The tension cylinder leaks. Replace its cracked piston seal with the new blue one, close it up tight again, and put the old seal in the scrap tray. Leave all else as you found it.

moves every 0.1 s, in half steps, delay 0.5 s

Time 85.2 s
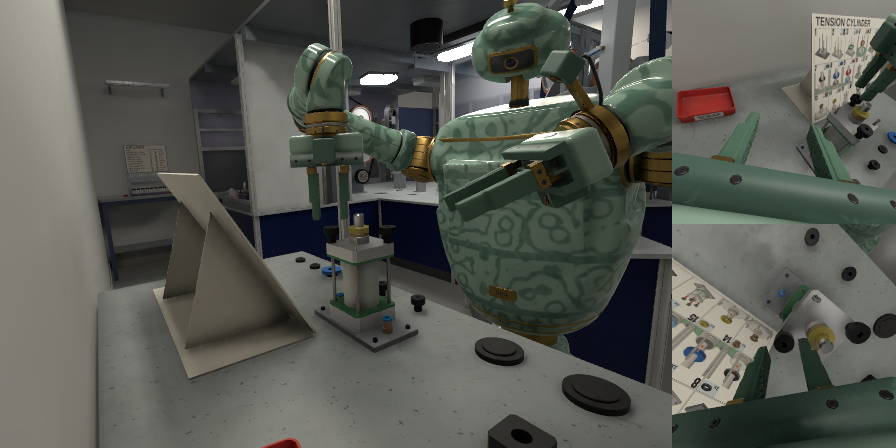C509 R495524395499600499599501490034e486472466 L531511349410542509510500600056e647508321

R501498501
hold
hold
hold
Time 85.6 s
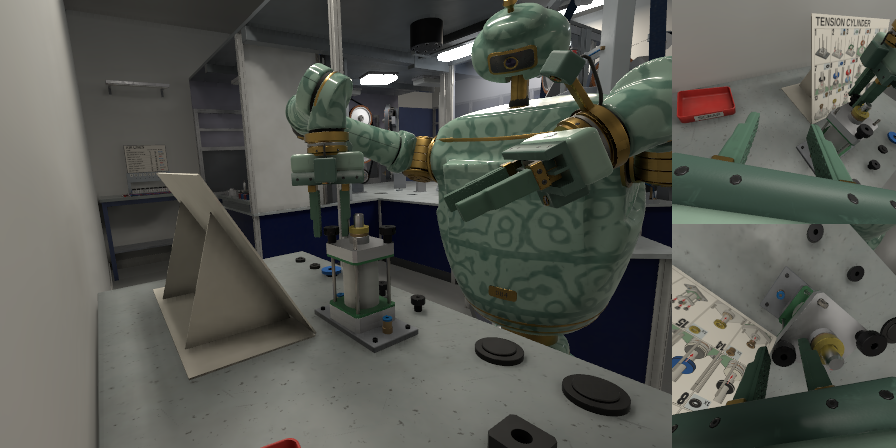C509 R495528394499600499599501490024e485475466 L531511349410542509510500600056e647508321

R501498501500452500500e504490502
R501498501500404503500
R501498501500382503500
R501498501500380503500
R500498500500380503500
R500498500498380504500
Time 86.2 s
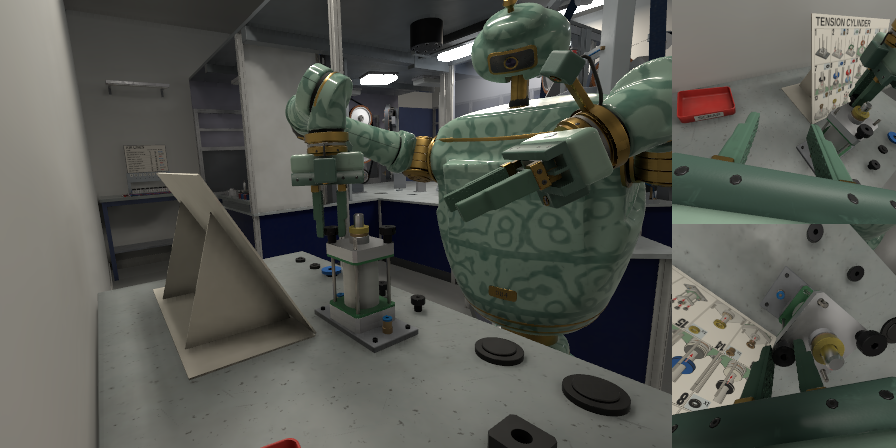C509 R495528394500600499600500501024e486474466 L531511349410542509510500600056e647508321

R500498500498380504500
R500498500498380504500
R500498500498380504500
R500498500497382503500
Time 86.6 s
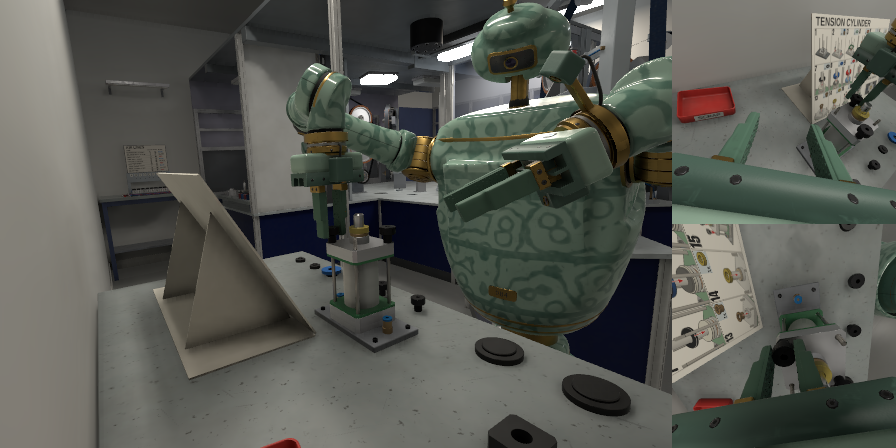C509 R496528395500600499565501576024e486472466 L531511349410542509510500600056e647508321

R500498500499380501500
R500498500499380501500
R500498500497380503500
R500498500497380503500
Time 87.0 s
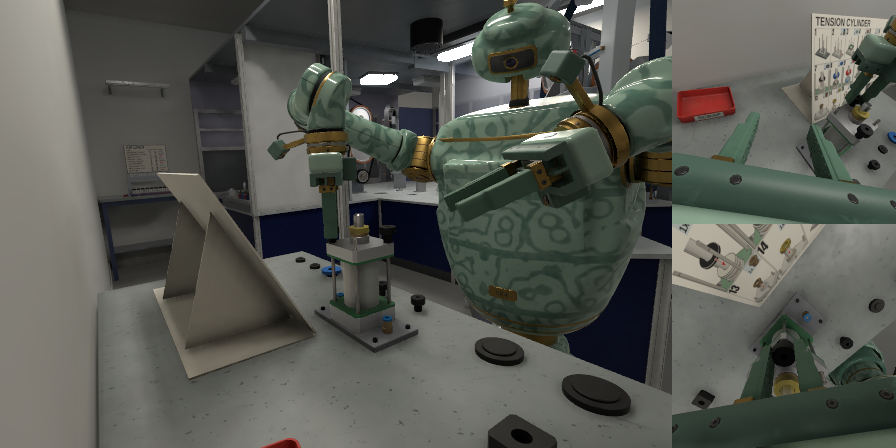C509 R496528395500600499494501600024e487471466 L531511349410542509510500600056e647508321

R500498500499380501500
R500498500500382503500
R500498500500382503500
R500498500500380503500
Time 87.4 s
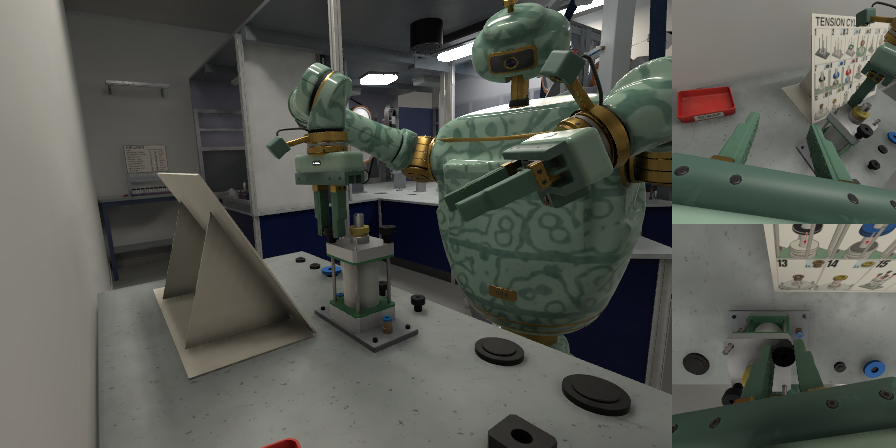C509 R495528395500600499414500551024e488469466 L531511349410542509510500600056e647508321

R500498500500380503500
R500498500498380504500
R500498500498380504500
R500498500498380504500
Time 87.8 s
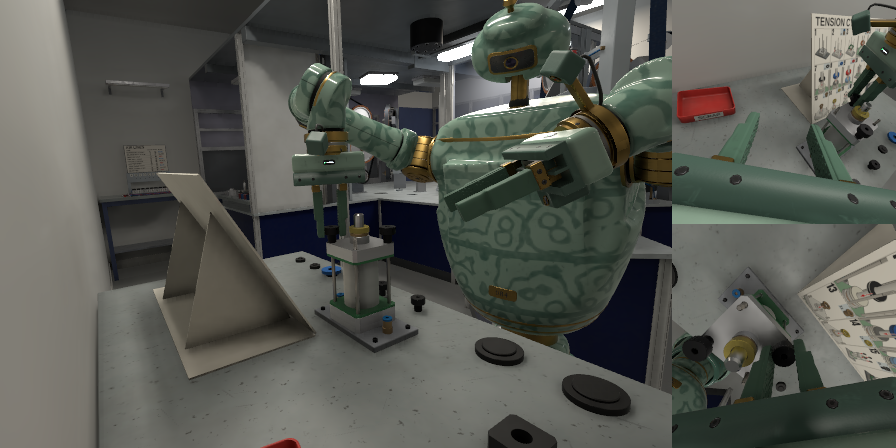C509 R495528395500600499405500468024e488468466 L531511349410542509510500600056e647508321

R500498500500380503500e506490497
R500498500499382501500
R500498500499380501500
R500498500499388501500
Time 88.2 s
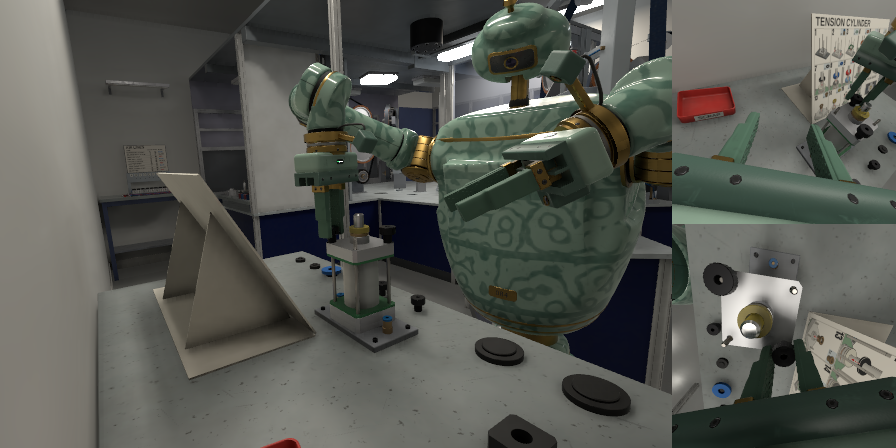C509 R495528395500600499463499407024e488467466 L531511349410542509510500600056e647508321

R500498500499428501500
R500498500499470501510
R500498500499494501508
R501500501
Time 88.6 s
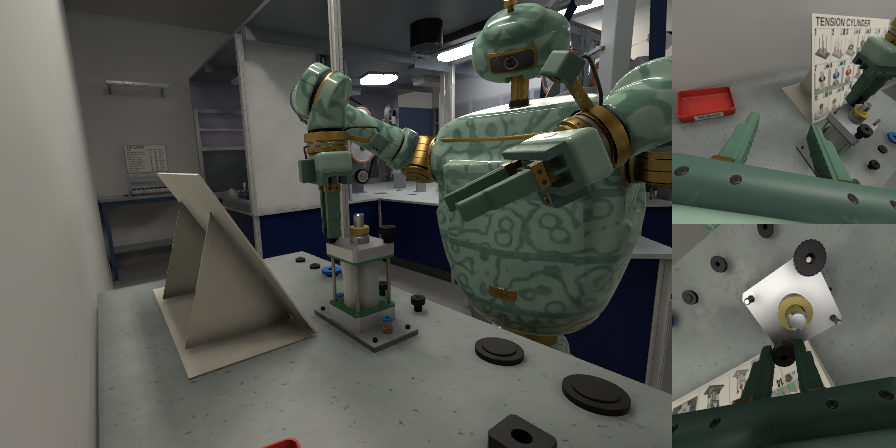C509 R495528395500600499546499411024e489466466 L531511349410542509510500600056e647508321

hold
R501500501500510500500
R500498500500550500500
R500498500499594499500
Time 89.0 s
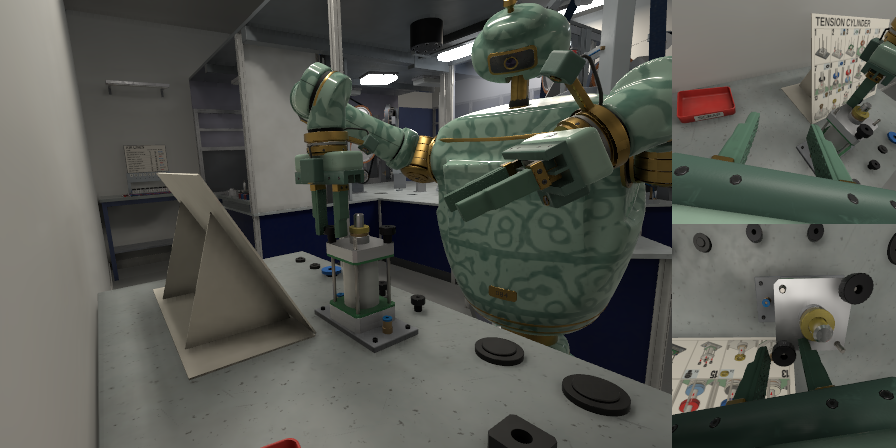C509 R495528394500600499572500431034e489466466 L531511349410542509510500600056e647508321

R501498501499618499500
R501500501500622497500
R501500501500626497500
R501500501499624499500e501496501
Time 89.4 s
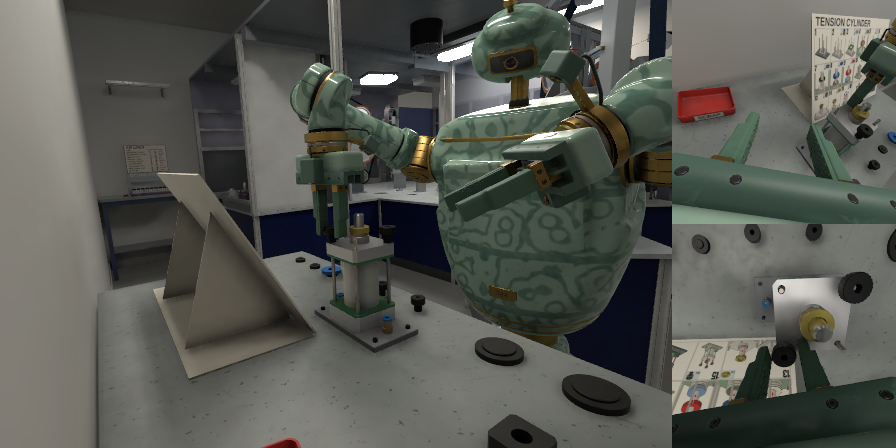C509 R495528394499600499562500422032e489466466 L531511349410542509510500600056e647508321

R501498501499622499500
R501498501500624497500
R500498500500624497500
R500500500501624499500
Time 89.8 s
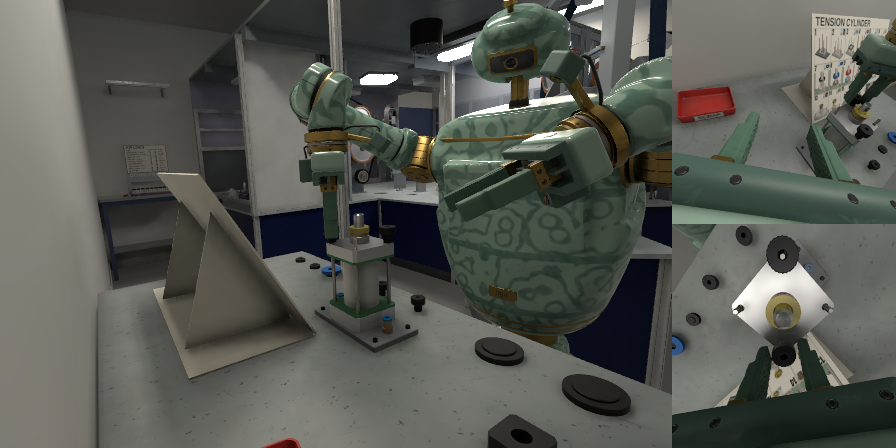C509 R495528394500600499491499400032e489467466 L531511349410542509510500600056e647508321

R501500501500624500500
R501500501499622499500
R501498501499624499500
R500498500500624497500
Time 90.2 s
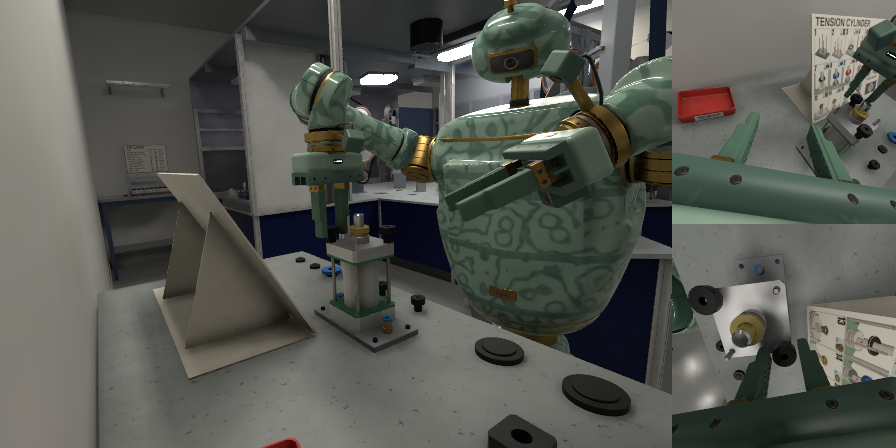C509 R495528395500600499411499454032e488467466 L531511349410542509510500600056e647508321

R500498500500624497500
R501500501500624497500
R501500501500624500500
R501498501500624500500
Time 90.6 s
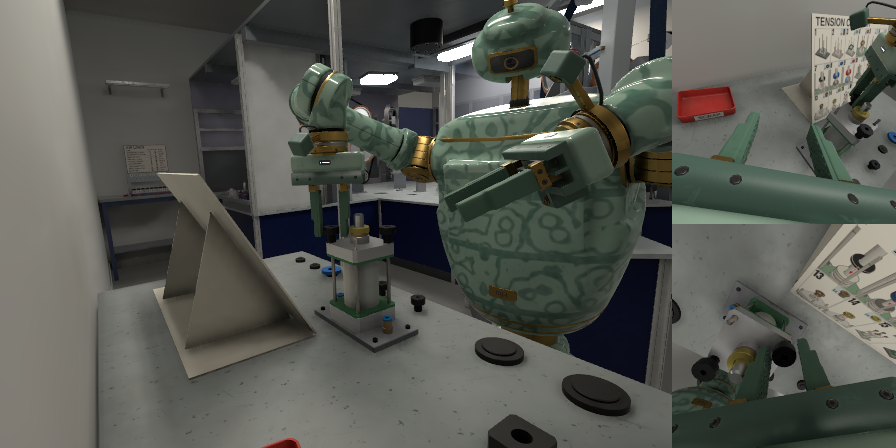C509 R495528395499600498408500540032e488468466 L531511349410542509510500600056e647508321

R501498501500622497500
R501500501500622497500
R500500500500624497500
R500498500500622497500
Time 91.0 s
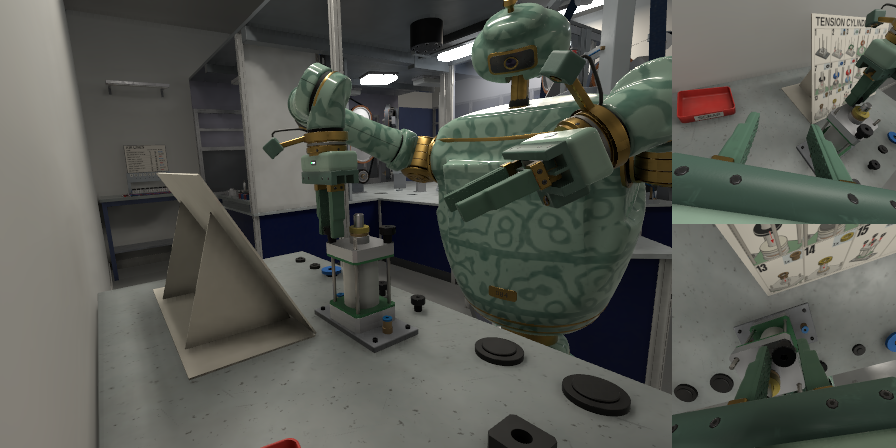C509 R495528395499600498474501597032e487470466 L531511349410542509510500600056e647508321

R501498501500624497500
R501498501500622500500
R501500501501600499500
R500500500500572497469
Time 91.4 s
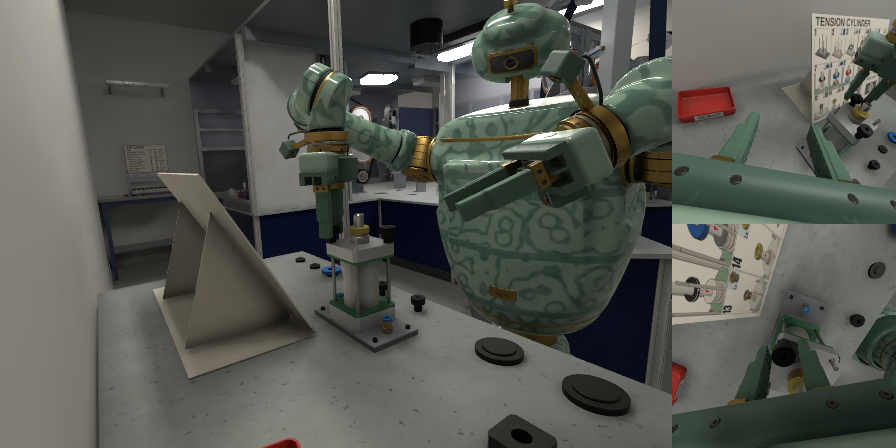C509 R495528394499600498558502581032e486471466 L531511349410542509510500600056e647508321

R500500500499540499500
hold
R501498501500502500500
hold
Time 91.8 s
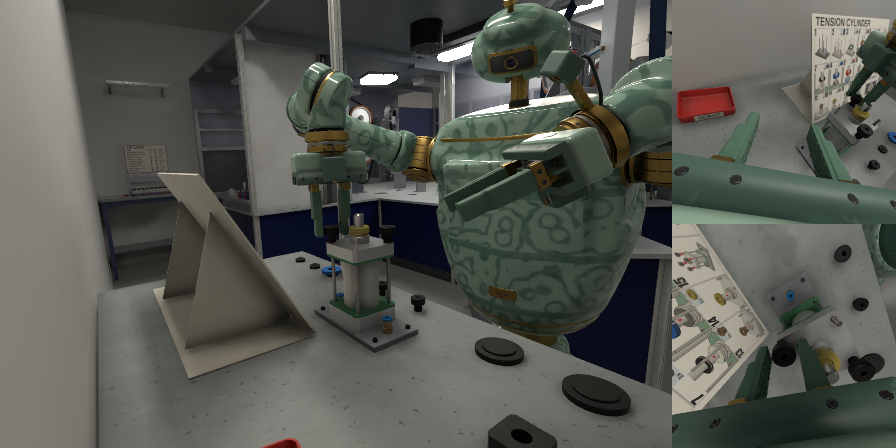C509 R496528395499600499599501512032e486473466 L531511349410542509510500600056e647508321

hold
hold
hold
hold
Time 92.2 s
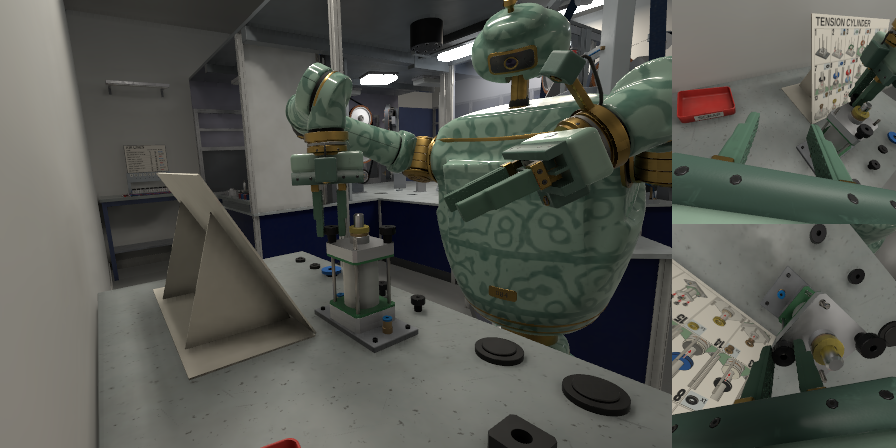C509 R495528394500600498600500494024e485474466 L531511349410542509510500600056e647508321

R503498503
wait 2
R503498503501452501500
R503498503500404503500
R503498503500382503500e506484503
R503498503500380503500
R501498501500376503500
R501498501498380504500
R501498501498378504500
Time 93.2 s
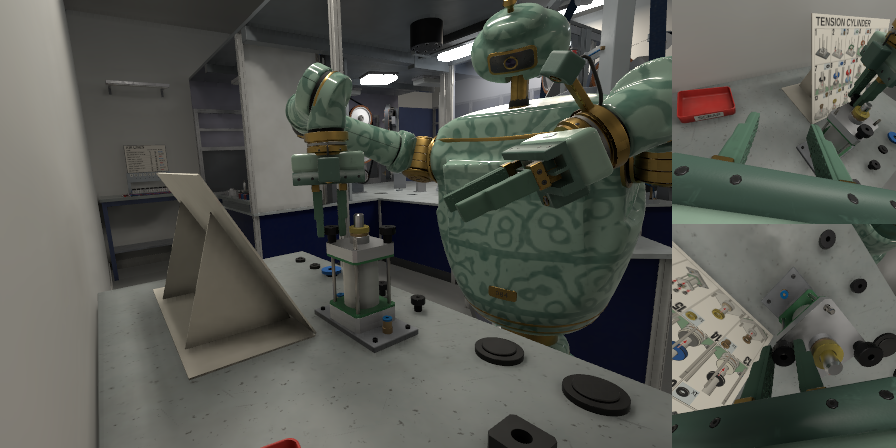C509 R495528394500600499599500516024e486474466 L531511349410542509510500600056e647508321

R501498501498380504500
R501498501498378504500
R501498501498380504500
R501498501499382501500
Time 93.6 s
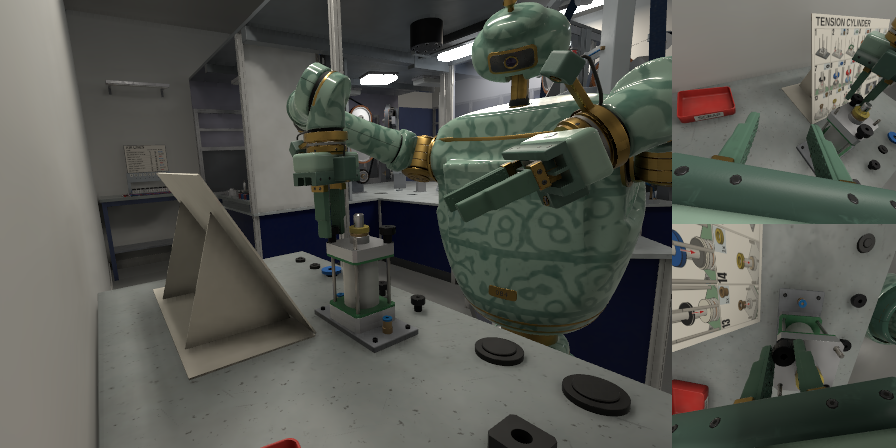C509 R496528395500600499543501590024e487471466 L531511349410542509510500600056e647508321

R501498501499380501500
R501498501499380501500
R501498501499378501500
R501498501500380503500
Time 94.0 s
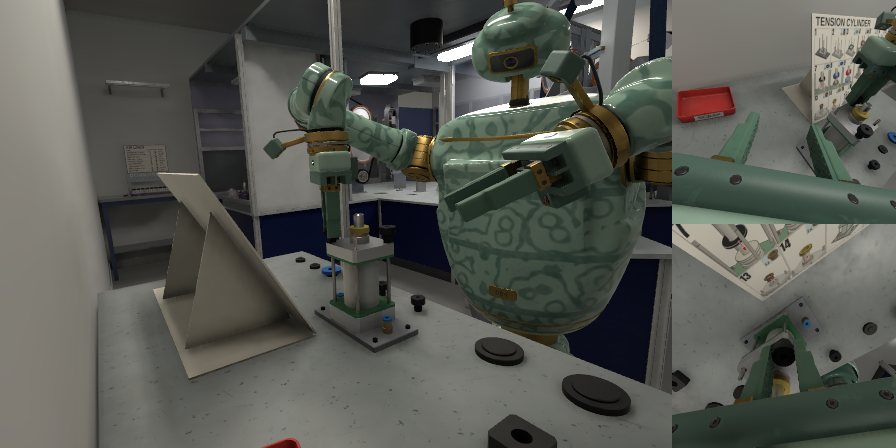C509 R496528395499600499459500591024e487469466 L531511349410542509510500600056e647508321

R503498500500380503500
R503498500500380503500
R503498500500382503500
R503498500500380503500
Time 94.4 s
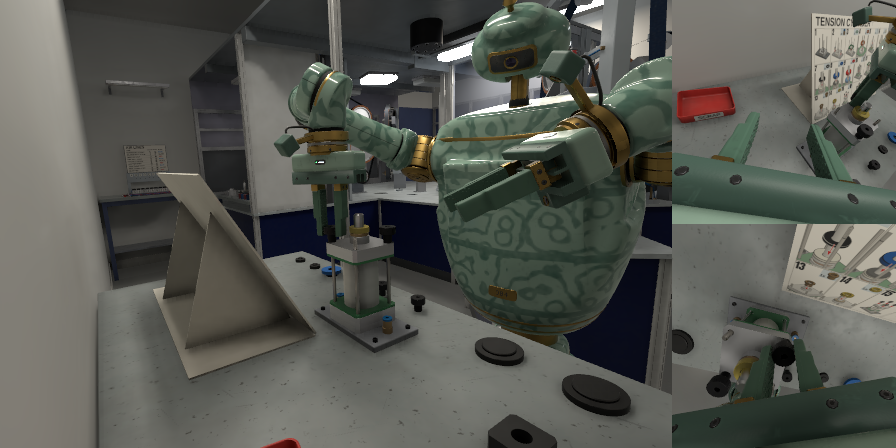C509 R496528395500600499407500538024e488469466 L531511349410542509510500600056e647508321

R503498500500380503500
R503498500498380504500
R503498500498378504500
R503498500499382501500
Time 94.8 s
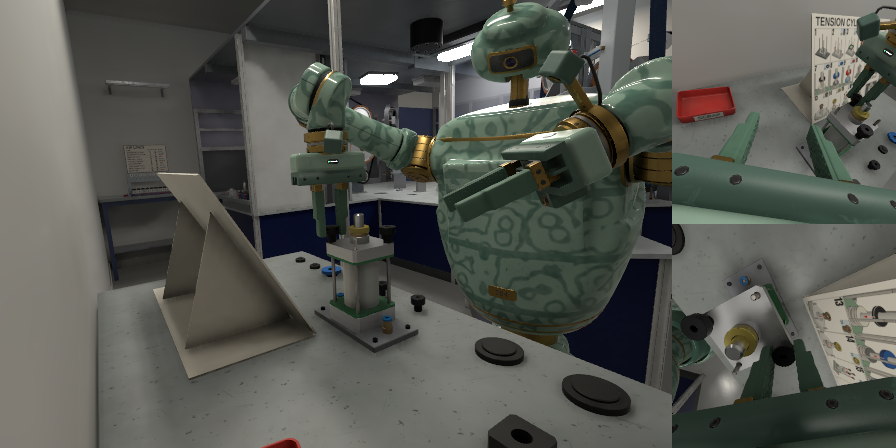C509 R495528395500600499417499445024e488468466 L531511349410542509510500600056e647508321

R504498502499380501500
R504498502499378501500
R504498502499390501500
R504498502500430500500
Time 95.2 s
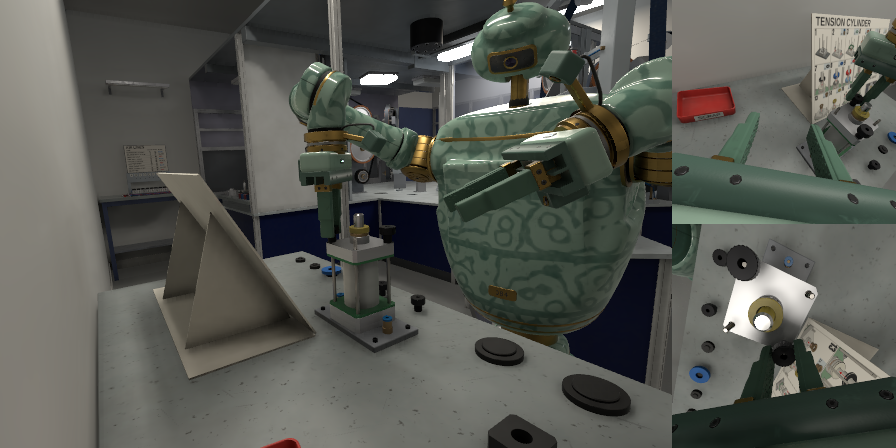C509 R495528395499600499488499401024e489467466 L531511349410542509510500600056e647508321

R503498503500472500510
R503498503500494500508
hold
hold
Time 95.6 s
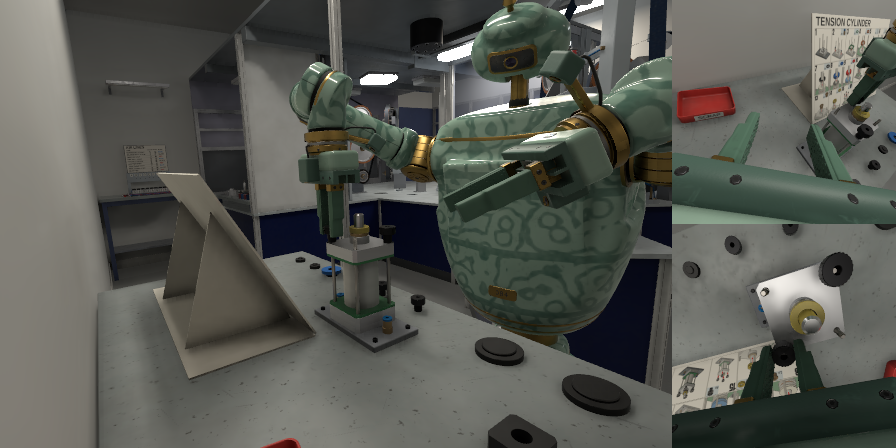C509 R495527394499600499566499425024e489466466 L531511349410542509510500600056e647508321

R500500500500510500500
R500500500500550500500e503496497
R500498500500596500500
R501498501499618499500
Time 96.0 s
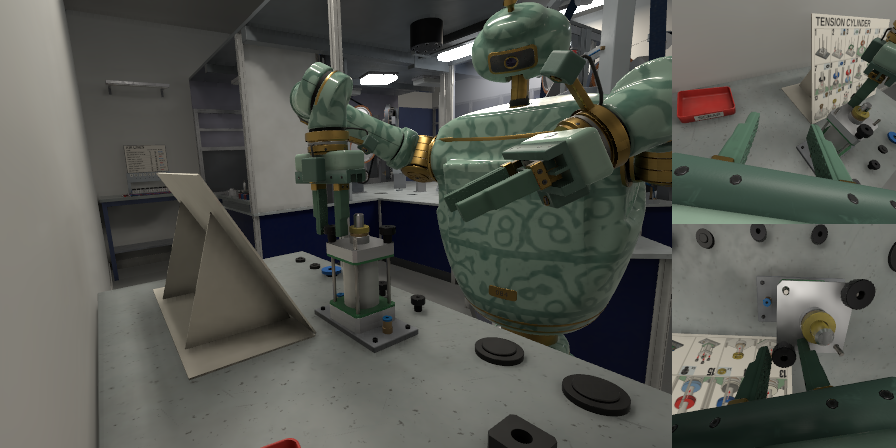C509 R496527395499600499575500434032e489466466 L531511349410542509510500600056e647508321

R501498501499626499500
R501500501500626497500
R500498500500626497500
R500500500499624499500
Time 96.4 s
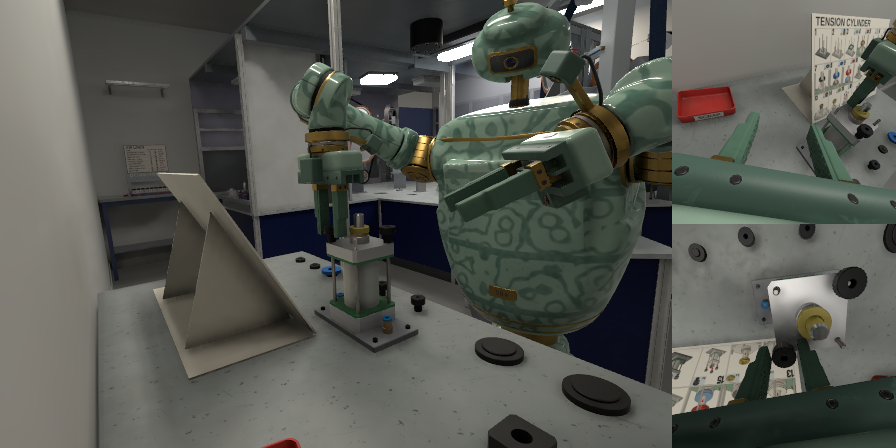C509 R496528395499600499558500419032e489466466 L531511349410542509510500600056e647508321

R501500501499624499500
R501500501499624499500
R501498501500626497500e500500500
R500498500500624497500
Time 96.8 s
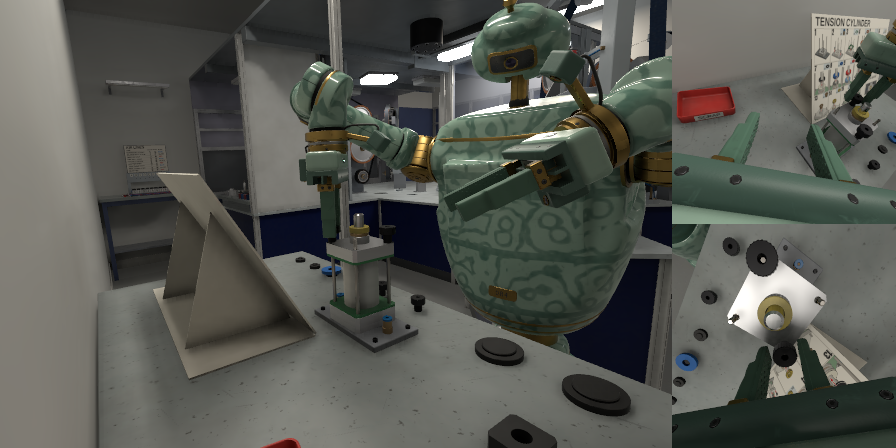C509 R496527395499600499473499404032e489467466 L531511349410542509510500600056e647508321

R500498500499626499500
R501498501500626500500
R501498501501624499500
R501500501500622497500
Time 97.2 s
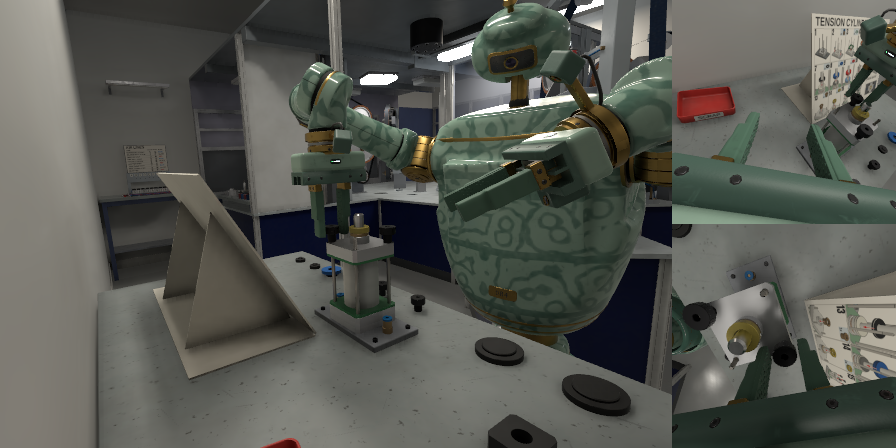C509 R496528395500600499404499472032e488468466 L531511349410542509510500600056e647508321

R501500501499624499500
R501500501499626499500
R500498500500624497500
R500498500500622497500
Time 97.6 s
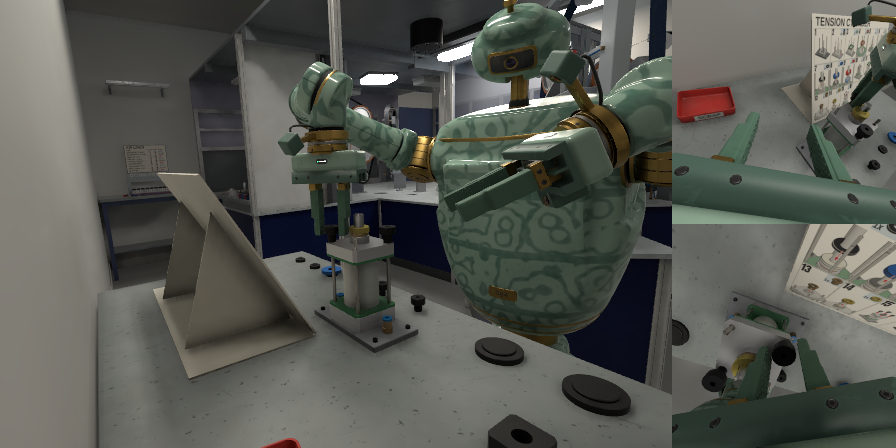C509 R496527395499600499419500558032e488468466 L531511349410542509510500600056e647508321

R501498501501624499500
R501500501501624499500e501498499
R501500501500624497500
R501500501499624499500
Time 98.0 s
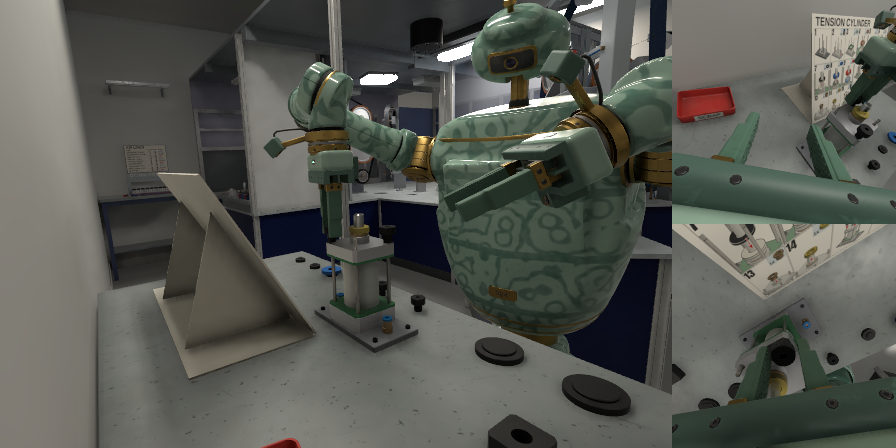C509 R496527395499600498483502599032e487470467 L531511349410542509510500600056e647508321

R501500501499622499500
R500498500500600497500
R500498500501574499469
R501500501500540500500
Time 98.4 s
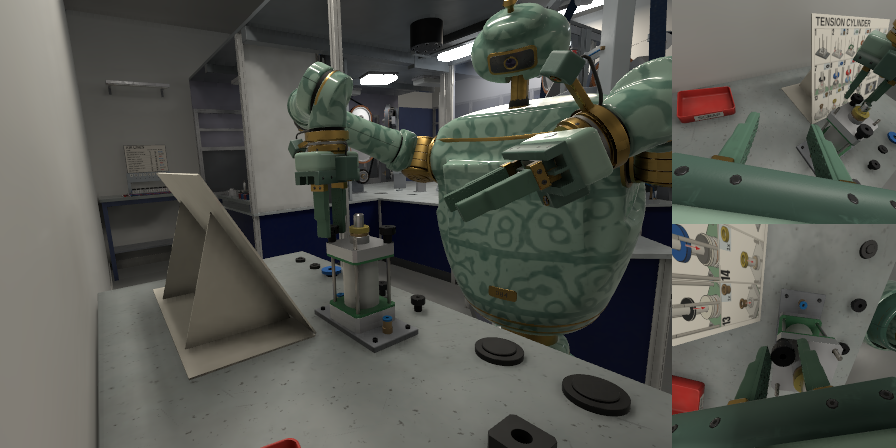C509 R496527395499600499574501568032e487471466 L531511349410542509510500600056e647508321

R501500501500516500500
hold
hold
R501500501500498500500
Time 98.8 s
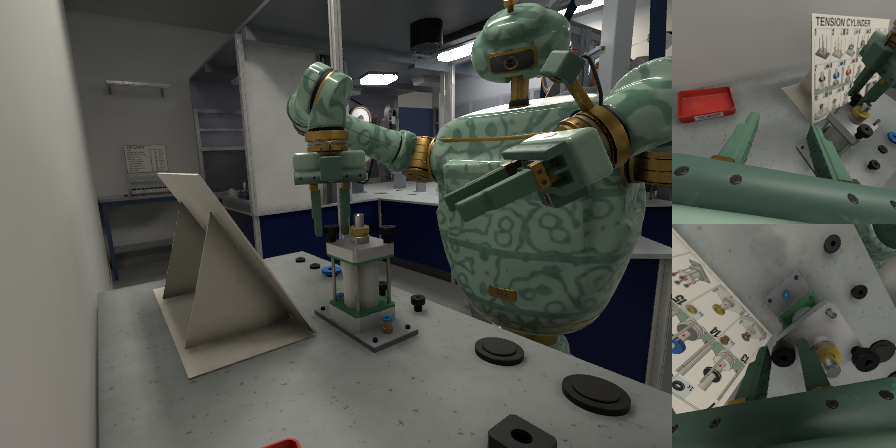C509 R495527395499600498600501506027e486472466 L531511349410542509510500600056e647508321

hold
hold
R501500501500452500500
R501500501501404501500
R501500501500382503500
